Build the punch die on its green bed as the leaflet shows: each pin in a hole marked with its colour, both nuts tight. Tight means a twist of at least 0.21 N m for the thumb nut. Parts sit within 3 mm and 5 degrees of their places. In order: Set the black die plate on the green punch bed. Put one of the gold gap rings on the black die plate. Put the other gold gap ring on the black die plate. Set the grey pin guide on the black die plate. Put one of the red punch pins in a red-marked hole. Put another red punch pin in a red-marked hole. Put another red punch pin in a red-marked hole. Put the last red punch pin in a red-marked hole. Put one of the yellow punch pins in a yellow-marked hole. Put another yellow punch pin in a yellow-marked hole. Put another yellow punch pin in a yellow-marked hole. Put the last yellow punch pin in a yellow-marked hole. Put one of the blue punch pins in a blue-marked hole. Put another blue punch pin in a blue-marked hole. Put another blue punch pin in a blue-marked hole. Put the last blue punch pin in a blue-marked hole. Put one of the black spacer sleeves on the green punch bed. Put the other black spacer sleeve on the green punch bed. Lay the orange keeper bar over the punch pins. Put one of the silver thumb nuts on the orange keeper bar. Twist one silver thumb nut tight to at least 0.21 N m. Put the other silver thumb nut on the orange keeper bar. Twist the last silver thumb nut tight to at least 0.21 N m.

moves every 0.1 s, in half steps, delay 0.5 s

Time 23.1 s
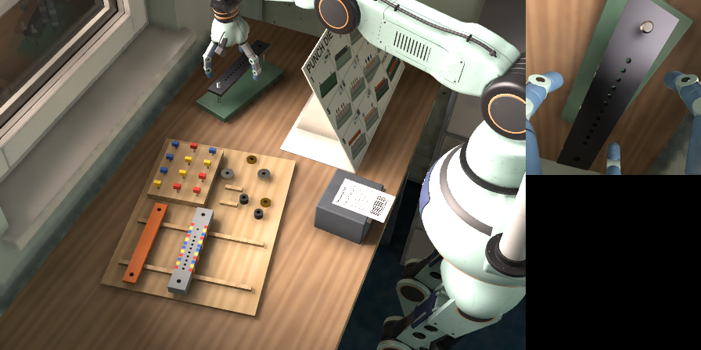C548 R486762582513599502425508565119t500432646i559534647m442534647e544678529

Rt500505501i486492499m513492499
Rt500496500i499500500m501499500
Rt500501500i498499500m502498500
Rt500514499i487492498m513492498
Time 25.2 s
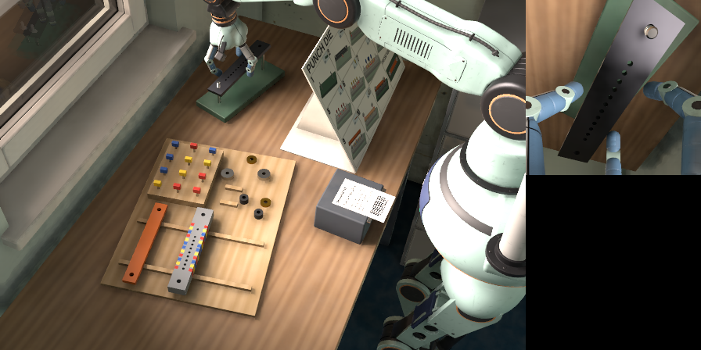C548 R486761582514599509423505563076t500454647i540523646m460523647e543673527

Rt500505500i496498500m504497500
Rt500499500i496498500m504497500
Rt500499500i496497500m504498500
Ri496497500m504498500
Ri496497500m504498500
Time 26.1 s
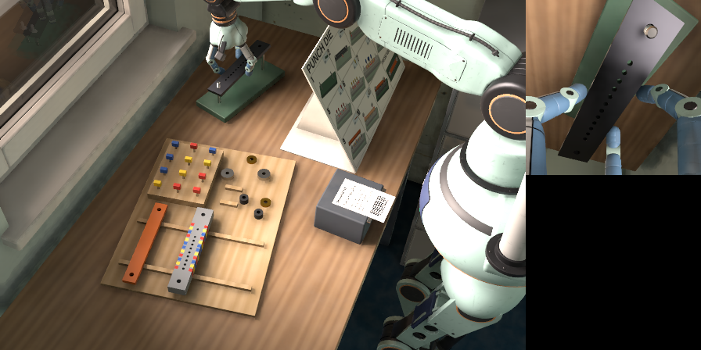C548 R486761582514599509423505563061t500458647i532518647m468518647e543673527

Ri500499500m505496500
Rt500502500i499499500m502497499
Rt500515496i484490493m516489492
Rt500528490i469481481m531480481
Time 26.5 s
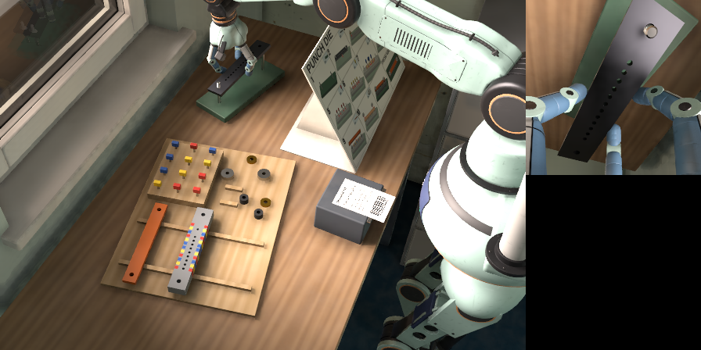C548 R486761582514599509423505563055t500458647i528516647m471517647e543673527

Rt500537485i462477472m538475472
Rt500536484i473477478m526476479
Rt500540482i486476487m512476488
R500496500504500503500t500537484i489476488m508476490
R500496500507500508500i490475488m507475491
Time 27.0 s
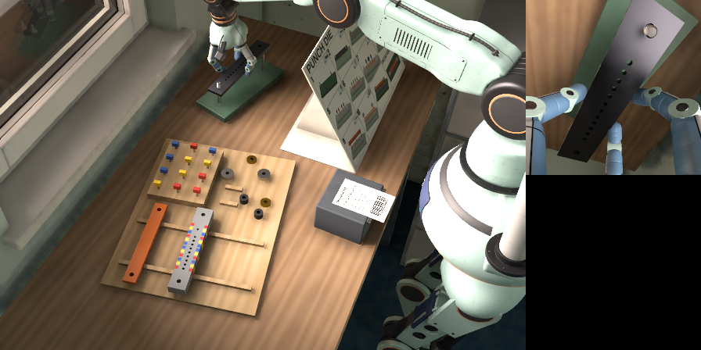C548 R486762582514599509423505563050t500459647i524515646m475516647e543673527

R502496499507498510500i490474486
R502494499505498509500t500538483i490473486m506474489
R502494499504500507500
R504494498502502508500i491472486m505473489
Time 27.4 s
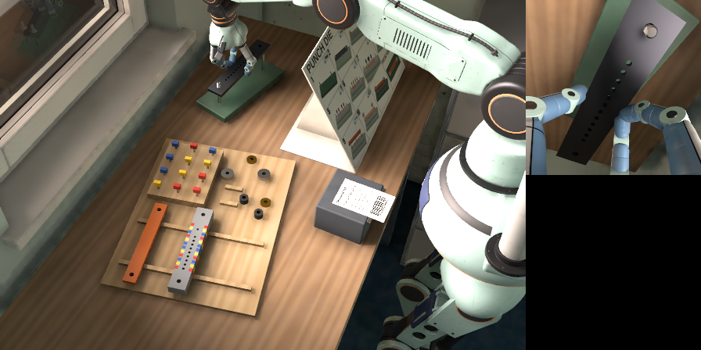C548 R485762582514599509423506563029t500461646i505514639m496514638e543674527

R504496498501504506500
R505496497499504503500i492471485m503472489
R505496497498504501500i493471486m502472490
R504496498498504501500
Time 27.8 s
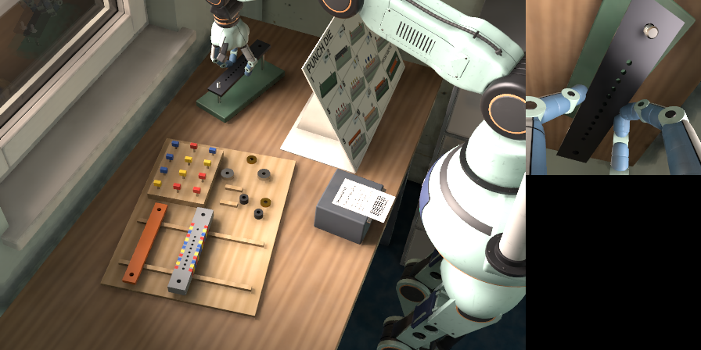C548 R485761582509599513422499562030t500460646i506513641m495514641e544666526

Ri495470486m500472490
R502496499500502500500
hold
Rt500539482m499471490
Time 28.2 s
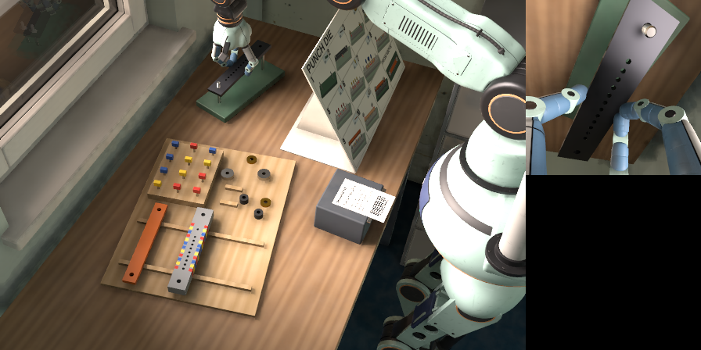C548 R486761582505599513423496564030t500460646i507513642m495513641e545662526

hold
hold
R502496499499500498500t500535485i499472490m495473494
R501496502497502495500t500533487i502474492m492475495
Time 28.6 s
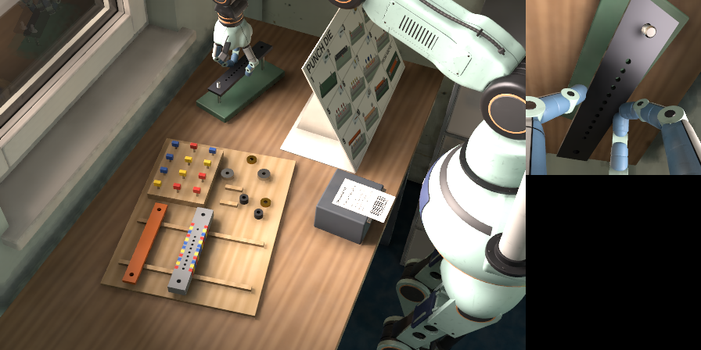C548 R486761581505599512424496565030t500460646i507513642m495513641e545662526

R499498503494502494500t500531489i503476494m491477497
R499500503492502493500t500530490i504478495m491479498
R501500502493502495500t500529490i505479496m491481498
R503502501491500496500t500528490i506480496m491482498
R503504501492500498500t500528491i506481497m490482499
R503506501493500499500m491483499
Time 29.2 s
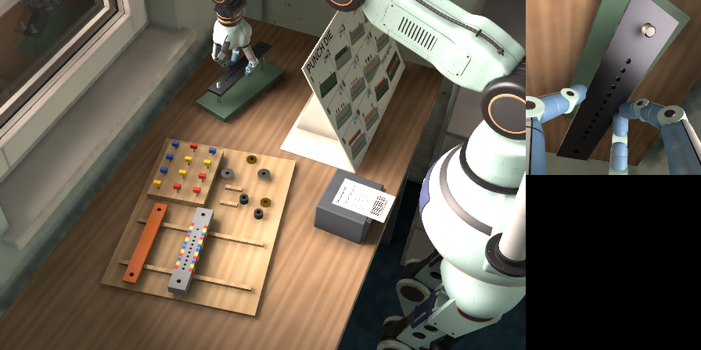C548 R486761582507599511425498566030t500459646i507512642m494512642e545663526

Rt500528491i507482497
Rm491484500
Rt500527492i506482498
hold
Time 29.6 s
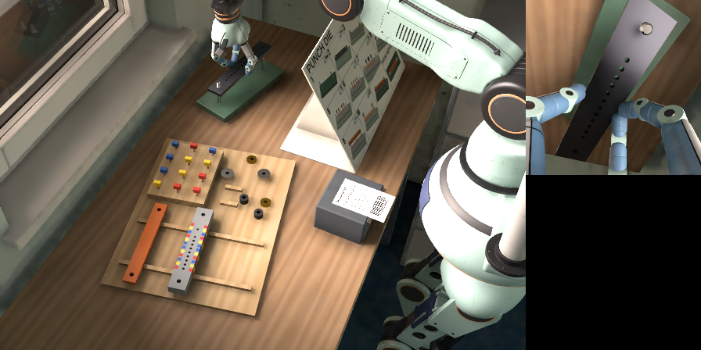C548 R486761582510599506425504566030t500458646i508511642m493512641e544670527

hold
Rt500514497i503492499m496493500
Rt500501500i500500499m501500500
Rt500498500i502501500m498501500
R502504499t500496500i504502501m496502501
R495506491t500490499i518508503m481508503
R489510483499498498500t500485500i534515504m465516505
R486510478501498497500t500492500i537516502m461517503
R484508479501498497500t500500501i520507502m477507502
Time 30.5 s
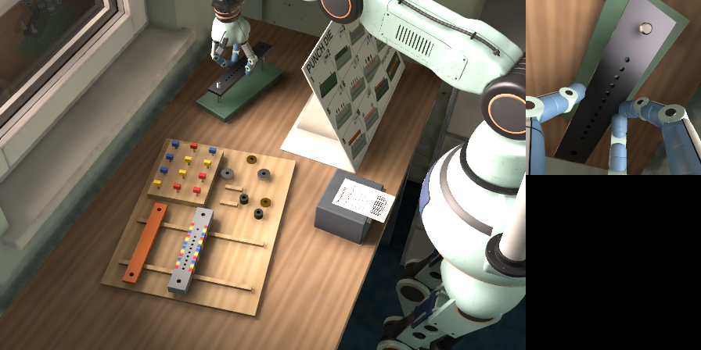C548 R486761582510599504425505566031t500457647i509512641m493512641e544672528

R483508477500498496500t500507500i506500501m493499501
R485508481500498496500t500507500i498497501m502496501
R492506489
R497502495500498500500
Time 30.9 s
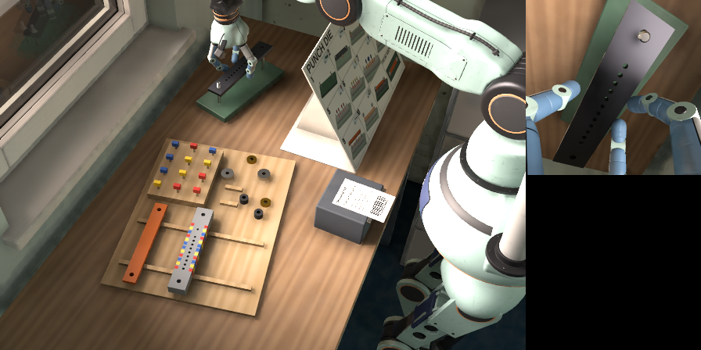C548 R485762580510599503425506566058t500448646i523519644m478519644e544673528

Rt500501500m501499500
hold
hold
R500498500t500505500i496497500m504497500
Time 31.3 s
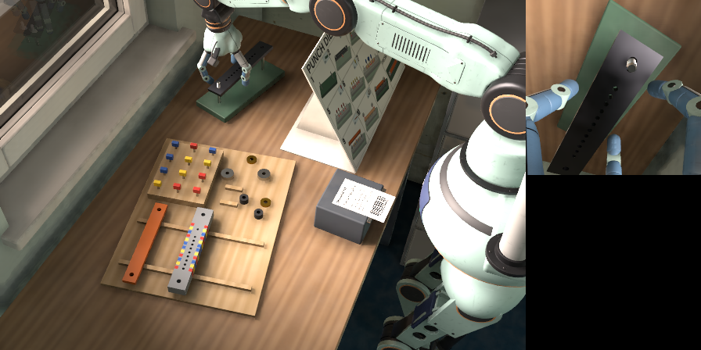C548 R482764576513599504424508565084t500450647i543525646m457526646e541677525

hold
R500498500t500505500i496497500m504497500
Rt500505500i496498500m504498500
Rt500505500i496498500m504498500
Rt500505500i496498500m504498500
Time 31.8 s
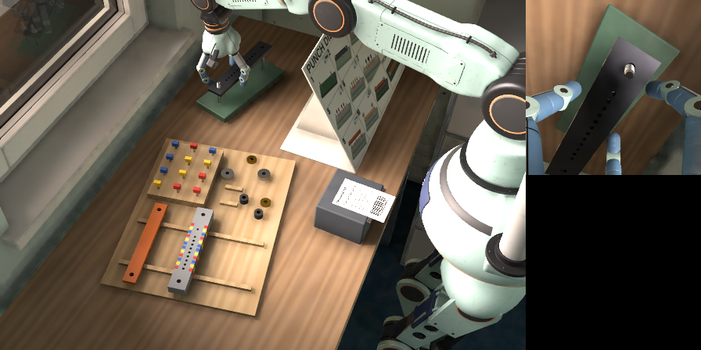C548 R481764575513599504423508564080t500452647i542524646m458524646e541677525

Rt500500499i496498500m504498500
Rt500499500i496498500m504498500
Ri496498500m504498500
Ri496498500m504498500
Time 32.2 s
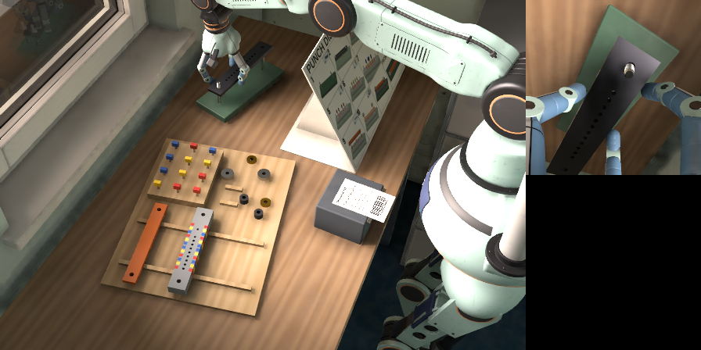C548 R481763575513599504423508564068t500458647i537521647m463521646e541677525

Ri496498500m504498500
Ri496498500m504498500
Ri496497500m504497500
Ri496497500m504497500
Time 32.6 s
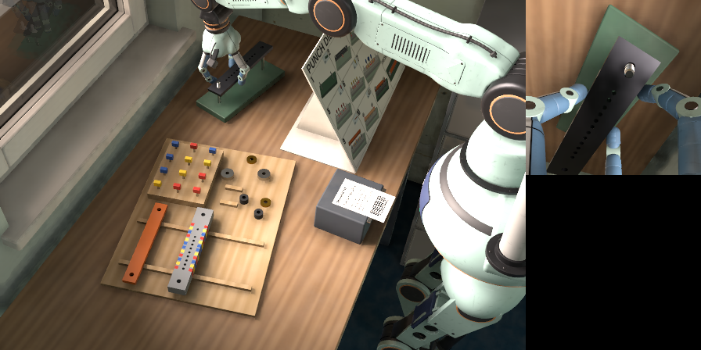C548 R481763575513599504423508564062t500458647i533519647m467519647e541677525

Ri500499500m504497500
R500500500i501500500m505497500
Rm505497500
Rt500506498i492495497m507495497
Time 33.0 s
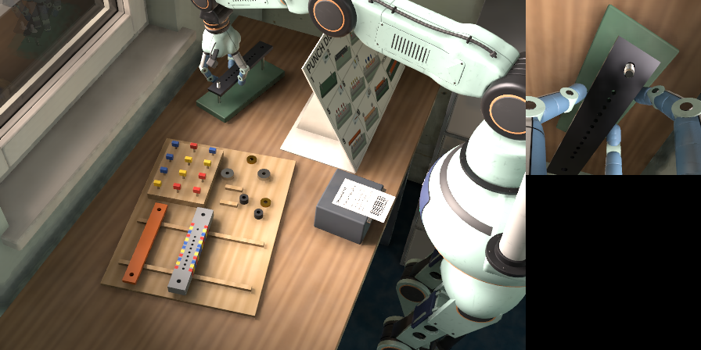C548 R481763575513599504423508564055t500458647i528517647m472517647e541677525

Rt500520494i476486489m522486488
Rt500532488i464479477m534478475
Rt500536485i467478476m534477473
Rt500539483i479478483m522476481
R500492500498500501500t500540482i489478490m513477488
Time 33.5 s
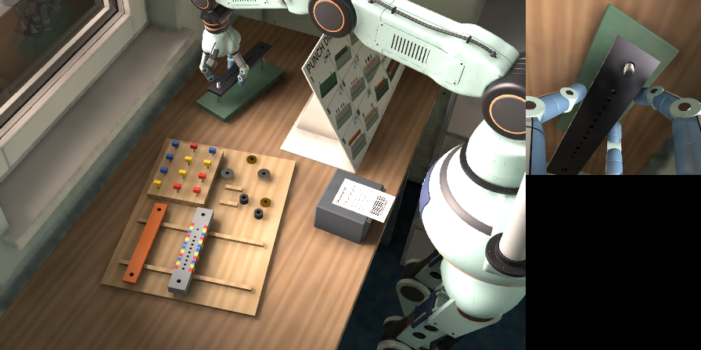C548 R481764575513599504423508564053t500458647i528516647m476516647e541677525

Rt500537484i489477489m512476487
R500490500497500504500t500537485i481479482m520478481
R500488500497500504500
R500488500496500502500
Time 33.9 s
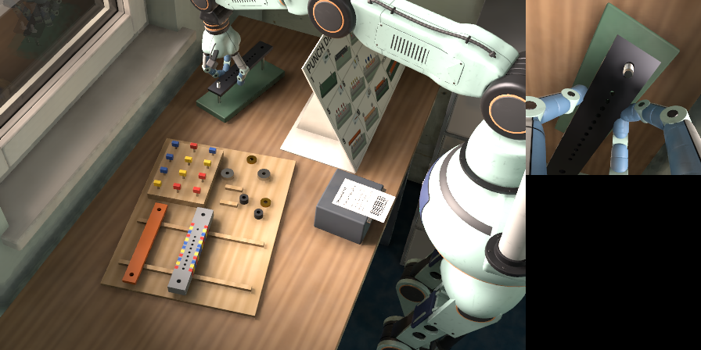C548 R481764575513599504423508564029t500461646i506513639m495513639e541677525

R499486498496500502500
R499484498495500503500
hold
hold
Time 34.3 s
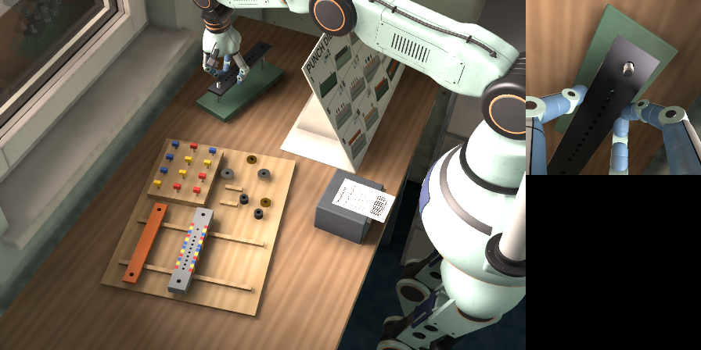C548 R481764575511599502423507564029t500461646i506513641m495513641e541677525

R501484497
hold
hold
R502488499
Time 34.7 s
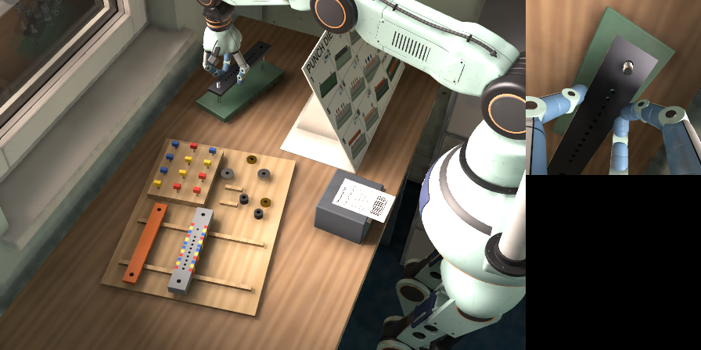C548 R481764575510600500423508563029t500460646i506513641m495513641e542676526

R502492499
R502492499501500502500
R501492497503500505500
R501492497504500507500
R501492497507500508500
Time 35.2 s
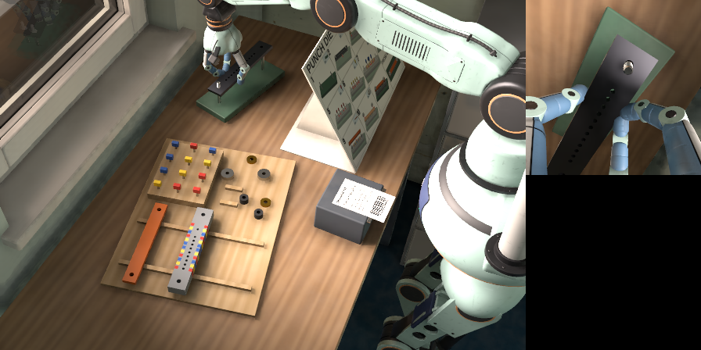C548 R481764575509600500423507563030t500460647i506513641m495513641e542675526

R503492496507498508500
R503490496506498506500
hold
R502492499501500502500
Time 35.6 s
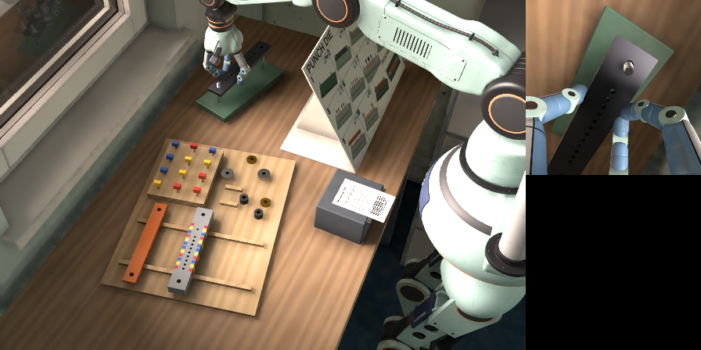C548 R481764575507600501423505563029t500461646i506513641m495513641e542672526

hold
hold
hold
R502492499501500502500
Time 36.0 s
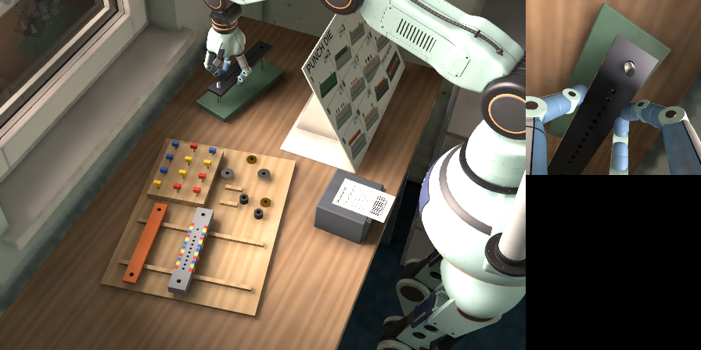C548 R481764575501600506422497563029t500461646i506513640m495513641e544664525

R504490498503500505500
R504490498501500506500
R502490499501498506500
R502498499500500500500
hold
